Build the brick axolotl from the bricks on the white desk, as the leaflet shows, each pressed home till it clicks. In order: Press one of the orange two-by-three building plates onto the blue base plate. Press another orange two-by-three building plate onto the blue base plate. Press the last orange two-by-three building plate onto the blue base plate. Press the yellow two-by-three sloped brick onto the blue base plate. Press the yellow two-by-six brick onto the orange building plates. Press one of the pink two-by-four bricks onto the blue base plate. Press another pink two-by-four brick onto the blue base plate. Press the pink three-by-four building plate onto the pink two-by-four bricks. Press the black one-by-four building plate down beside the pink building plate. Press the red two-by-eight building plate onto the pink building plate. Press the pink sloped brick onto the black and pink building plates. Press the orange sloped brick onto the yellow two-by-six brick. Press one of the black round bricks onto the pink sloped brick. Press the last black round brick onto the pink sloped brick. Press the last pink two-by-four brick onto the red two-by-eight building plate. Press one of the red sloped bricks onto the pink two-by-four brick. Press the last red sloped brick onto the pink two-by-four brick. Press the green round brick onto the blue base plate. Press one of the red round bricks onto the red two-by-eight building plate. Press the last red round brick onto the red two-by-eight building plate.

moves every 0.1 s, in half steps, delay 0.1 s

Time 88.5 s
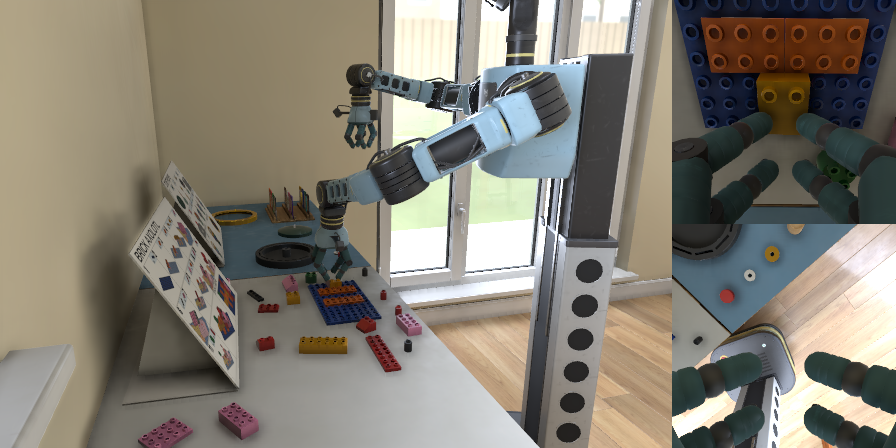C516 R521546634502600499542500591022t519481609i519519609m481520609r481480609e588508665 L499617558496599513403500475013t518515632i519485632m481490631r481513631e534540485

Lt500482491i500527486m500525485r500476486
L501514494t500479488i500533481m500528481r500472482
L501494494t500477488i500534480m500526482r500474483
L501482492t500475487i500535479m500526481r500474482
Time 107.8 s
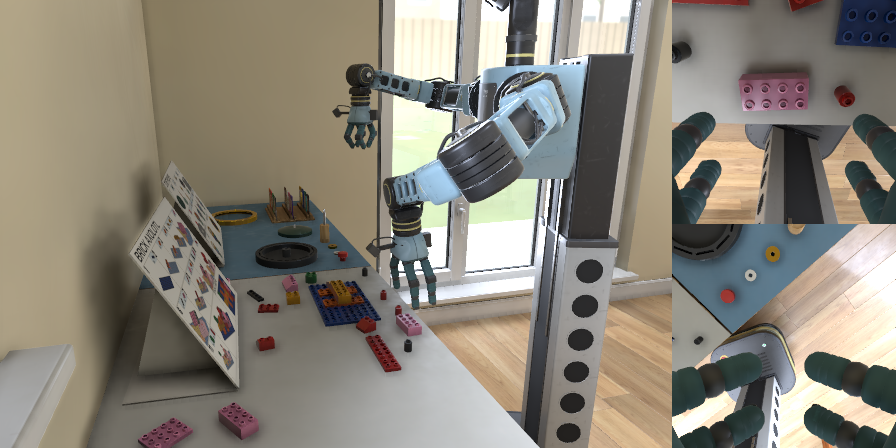C516 R521546633502600499542500591022t519481609i519519609m481520609r481480609e588509665 L545606497513599504471499596089t518553631i519447631m481447631r481553631e557526426

hold
hold
hold
L502514498t501496500i500504500m500504500r500497500
L502530498t501494500i500510501m500510501r500490501
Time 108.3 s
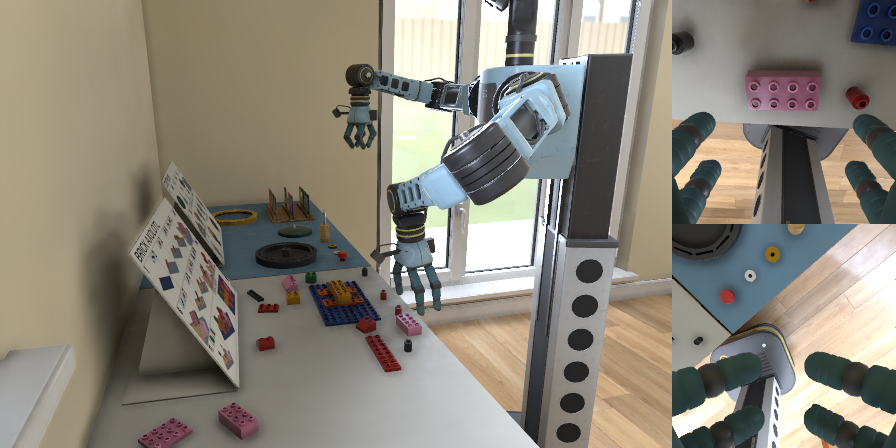C516 R521546633502600499542500591022t519481609i519519609m481520609r481480609e588509665 L546607497513599504470500595089t518553631i519447631m481447631r481552631e557526426

L500546498t500497500i500503500m500504500r500497500
L500552498t500491500i500514500m500514500r500486500
L500550500t500501499i500498499m500498499r500502499
L502542500
